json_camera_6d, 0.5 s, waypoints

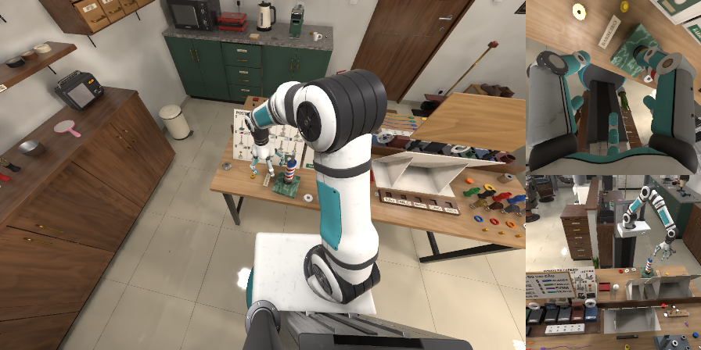R 22 -49 829, 17 59 79, 79 40 -47, 111, tips 0 -64 147, 60 -19 146, 37 51 147, -37 52 147, -60 -19 146. Base. Camera 888, 0 -54 -84
{"arm": {"position": [0.022, -0.049, 0.829], "rotation": [0.595, -0.699, 0.397, 0.785, 0.398, -0.474], "gripper": 0.111, "thumb": [0.000, -0.064, 0.147], "index": [0.060, -0.019, 0.146], "middle": [0.037, 0.051, 0.147], "ring": [-0.037, 0.052, 0.147], "little": [-0.060, -0.019, 0.146]}, "base": [0.000, 0.000, 0.000]}

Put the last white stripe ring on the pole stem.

{"arm": {"position": [0.075, 0.039, 0.815], "rotation": [0.730, -0.587, 0.349, 0.675, 0.541, -0.502], "gripper": 0.094, "thumb": [0.000, -0.055, 0.147], "index": [0.050, -0.017, 0.146], "middle": [0.031, 0.043, 0.147], "ring": [-0.032, 0.044, 0.147], "little": [-0.050, -0.017, 0.146]}, "base": [0.000, 0.000, 0.000]}
